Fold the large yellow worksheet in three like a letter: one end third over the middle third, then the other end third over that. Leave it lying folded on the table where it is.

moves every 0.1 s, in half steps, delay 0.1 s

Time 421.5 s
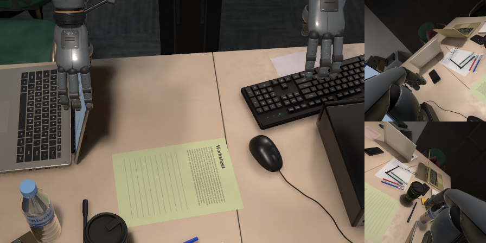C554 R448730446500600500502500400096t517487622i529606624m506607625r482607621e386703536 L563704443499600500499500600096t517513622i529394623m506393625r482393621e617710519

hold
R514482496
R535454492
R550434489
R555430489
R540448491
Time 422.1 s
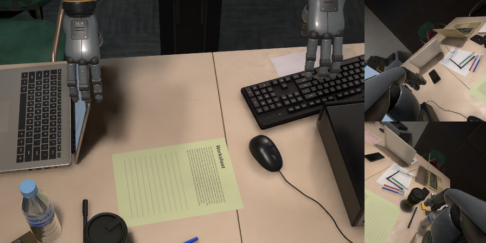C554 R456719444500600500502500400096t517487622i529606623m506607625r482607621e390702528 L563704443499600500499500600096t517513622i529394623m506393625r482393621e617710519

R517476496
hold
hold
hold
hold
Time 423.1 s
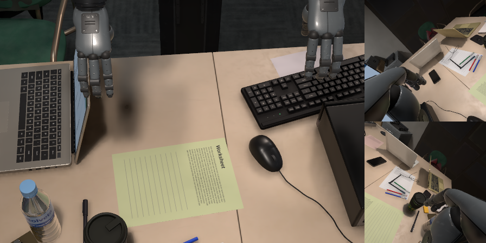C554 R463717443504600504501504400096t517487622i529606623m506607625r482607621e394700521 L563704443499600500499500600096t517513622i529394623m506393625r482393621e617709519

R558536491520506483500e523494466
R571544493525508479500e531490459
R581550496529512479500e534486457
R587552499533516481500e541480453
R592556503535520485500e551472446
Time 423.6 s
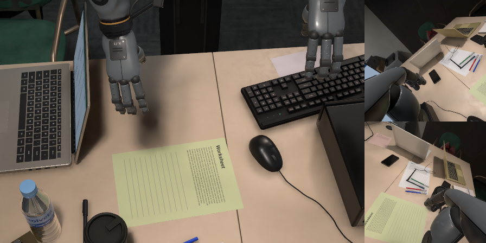C554 R483729443522593528494530405096t517487622i529606623m506607625r482607621e403697509 L563704443499600500499500600096t517513622i529394623m506393625r482393621e617709519

R591558506536524489500e555466448
R585558507537530495500e564456447
R573556506536536501500e565452454
R557554500530542507500e569446459 Le500498500
R540548491524548511500e569436468
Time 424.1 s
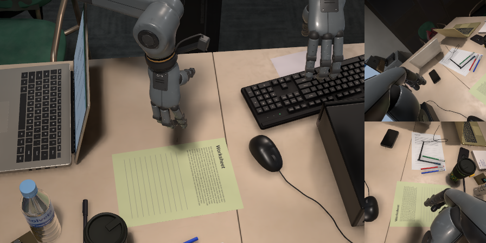C554 R503743445535581548473558423096t517487622i529606623m506607625r482607621e417689498 L563704443499600500499500600096t517513622i529394623m506393625r482393621e617709519

R523540481517552515500e574430474
R505526471510554520500e574430482
R490512462502554522500e572432490
R475500457496552524500e569436496
R465488453491548523500e564436504
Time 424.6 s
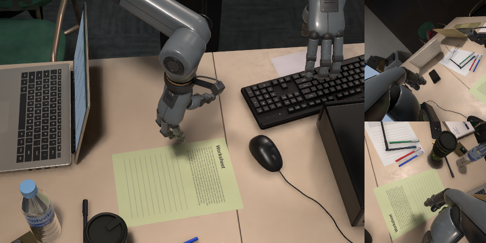C554 R506751437543582537432557454096t517487622i529606623m506607625r482607621e437671492 L563704443499600500499500600096t517513622i529394623m506393625r482393621e617709519

R459478458488542522500e558440508
R456470461487536520500e551448513
R456468469489530519500e543456515
R459468474489524516500e536462515
R465470479490518514500e529470512
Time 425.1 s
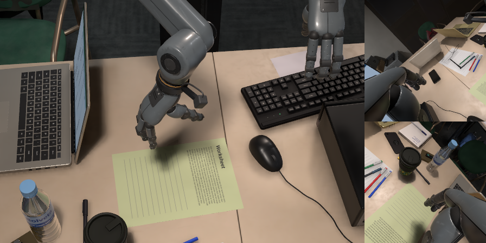C554 R494745426536592513410538477096t517487622i529606623m506607625r482607621e451656495 L563704443499600500499500600096t517513622i529394623m506393625r482393621e617710519

R473476484492512510500e521478510
R482484490495508508500e513488506
R492492495498504504500e507494503
hold
hold
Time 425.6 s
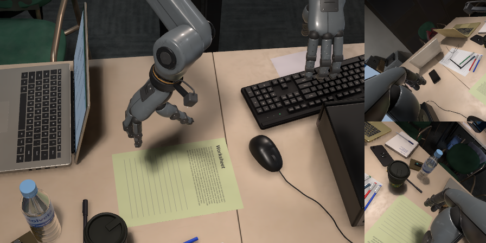C554 R489740422531595505406531484096t517487622i529606623m506607625r482607621e456651497 L563704443499600500499500600096t517513622i529394623m506393625r482393621e617709519

hold
R486516500t500502500i500499500m500499500r500498500 L473540496500496500500
R470532498t500506502i500497501m500498500r500496500 L449580490501492497500
R462540496t500503501i500497501m500497500 L436598486501492497500
R463538495t500503501i500496501e469524489 L435596484501492497500
R466538495t500503501m500500501r500498500 L438596488501490497500
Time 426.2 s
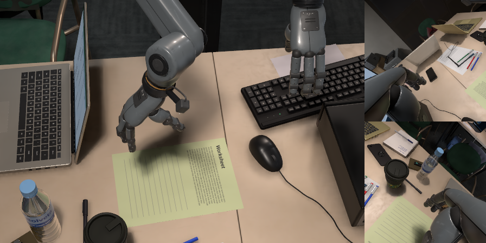C554 R483747421531595505406531483096t517491623i529603624m506605625r482603621e451654495 L553720441501600501494499600096t517513622i529394623m506393625r482393621e612717517

R467538497t500508502i500496501m500499500r500495500 L438592488498490497500
R470538498t500503500i500497500m500496500 L438594488498490497500
R472538497t500503500i500496500m500494500r500495500 L436594486499490498500
R472540497t500501499e483526492 L435592484501490497500
R475540497t500502500i500497500m500496500r500496500e479528492 L435590484501488497500
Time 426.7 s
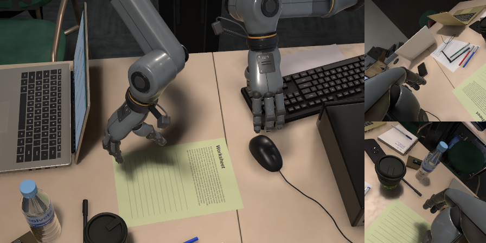C554 R476756421531595505406531483085t517497624i528597625m506601625r483598621e448659494 L538743437503600501485500599096t517513622i529394623m506393625r482393621e603724513

R480542498t500503500i500497500m500496500r500497500e483530492 L434588485500488496500
R485540498t500503500i500497500m500496500r500495500 L436582486498488497500
R487540499501500497500i500497500m500496500 L441574485499490498500
R490536499500500496500t499503500i500497500m500496500r500496500 L444566486499492498500
R490536499501500494500i500497500m500495500 L446560487e448508488
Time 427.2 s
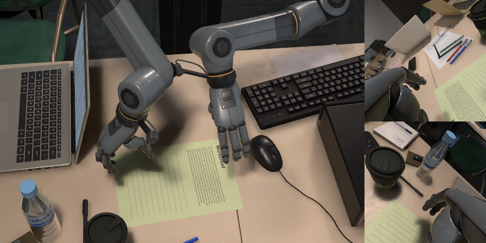C554 R471768420532595506407533483075t517501624i528592625m506594625r483591621e443668491 L519767433507600502474500597096t517513622i529394623m506393625r482393621e583732507

R490536499t500503500i500497500m500495500r500496500 L448556486e453504490
R493534500500500496500i500497500m500495500 L453550485
R496530500500500496500t500502500i500497500m500495500r500497500 L456546487
R497522499t500502500i500497500r500498500 L459538488
R498518501501500497500t500502500i500497500 L465530489
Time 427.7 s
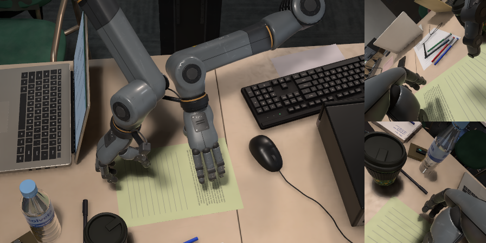C554 R469777419536593506408536484065t517505624i527587625m506586625r484586621e442673490 L506782429507600502473500596096t517513622i529394623m506393625r482393621e570733505

Rt500502500 L479516492
R500502500t500503500 L491506496
Rt500501500m500499500
Rt500505500i500497500m500498500
Rt500499500i500501500m500500499
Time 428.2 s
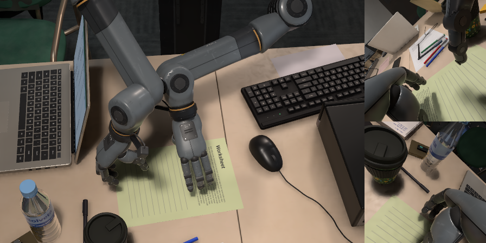C554 R469779419537593507409537484061t517508624i527585625m506585625r484585621e442674490 L502785427507600502473500596096t517513622i529394623m506393625r482393621e566733505

Rt500504500i500498500m500499500
Rt500499500i500501500m500501500 L501502502
L502518503
L503536505
L502540506
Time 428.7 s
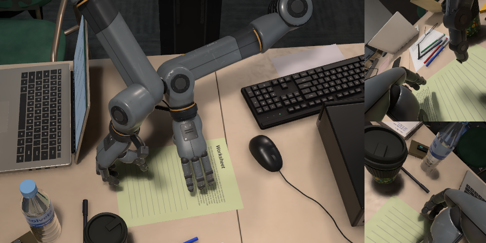C554 R469779419537593507409537484059t517509624i527584625m506584625r484585621e442674490 L502787428507600501473501596096t517513622i529394623m506393625r482393621e566734505

L502534503
L501524502
L500520500
L498514501
hold
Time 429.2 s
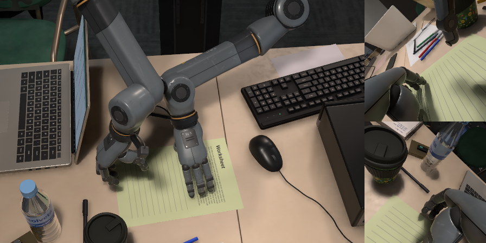C554 R469779419537593507409537484060t517509624i527584625m506585625r484585621e442674490 L502795428507600502473500596096t517513622i529394623m506393625r482393621e565736507

hold
hold
L502504499
L500508500
hold
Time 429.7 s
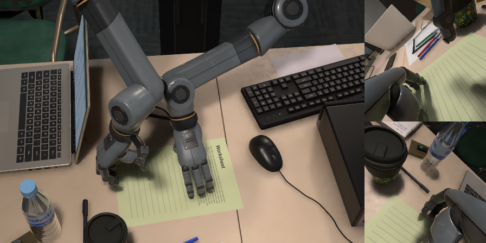C554 R469779419537593507409537484060t517509624i527584625m506585625r484585621e442674490 L502796428507600501473501596096t517513622i529394623m506393625r482393621e564736507

L501508502
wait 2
L500506500t500498501i500501501m500502501r500505500
Lt500493502i500504501m500503501r501506500
R499502498 Lt500486504i499508503m500506501r500505500
R496506498 L500506500500500500500t500486504r500503500
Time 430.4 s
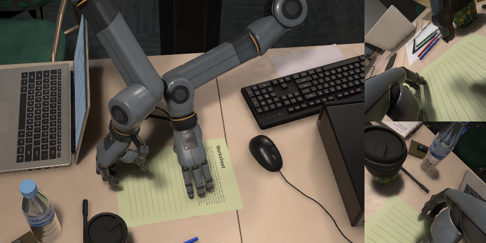C554 R469779420537593507409537484060t517509624i527584625m506585625r484585621e442674490 L502796428507600501473501596096t516511623i529396624m506393625r482398621e564736507

R487514499 Lt501485503i499509502m500508500r500505500
R480522498
R476530499 L503508501i500505501
R477532498 L503508501500498500500t501491502i500504501m500502500
R485532498 Lr500501500
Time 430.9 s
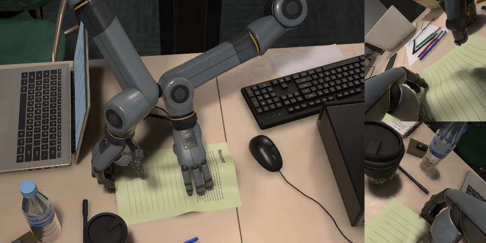C554 R465783420537593507409537484060t517509624i527584625m506585625r484585621e441677490 L502796428507600501473501596081t516500625i528403626m506402625r483403621e564736507

R492526498
R498526501 L503510501t501493501i500503500m500502500r500502500
R500524500
R502524499 Li500503500
R501520497 L502510499t501493500i500503500m500501500r500501500
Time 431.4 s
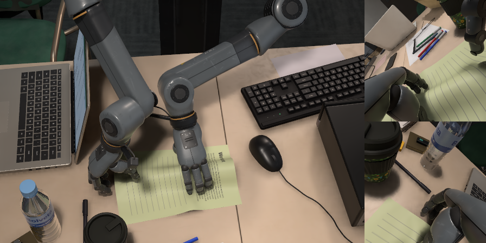C554 R463790420537593507409538484060t517509624i527584625m506585625r484585621e441683489 L502796429507600501472501596076t516498626i528406626m506404625r483405621e564737508

R501512497
R499506498 Lm500501500r500501500
Lt502492500i500503500m500502500r500502500
hold
Li500504500m500502500r500502500
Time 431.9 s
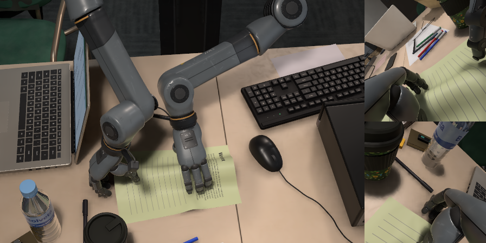C554 R463793419537593506409537484059t517509624i527584625m506585625r484585621e441685489 L502796428507600501472501596073t515497625i528408626m506406625r483407621e564736507

Lt502493500i500503500r500502500
Ri500501499 Lt502496500i500501500r500502500
Lt501498500r500502500
Lt501499500r500502500
R502504499i500501500 Lt501500500i500499500r500502500
R499508498 L503510501t501501500m500499500
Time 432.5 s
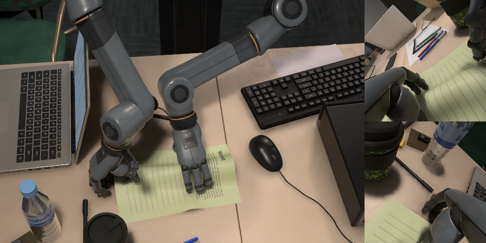C554 R463793420537593506409537484060t517509624i527585624m506585625r484585621e441685489 L502796428507600501472501596072t515497624i528409626m506407625r484410621e564736507

Li500498499
R502510499i500502501m500501500 Lt501502500
hold
hold
R503510501502500499500i500504500
hold
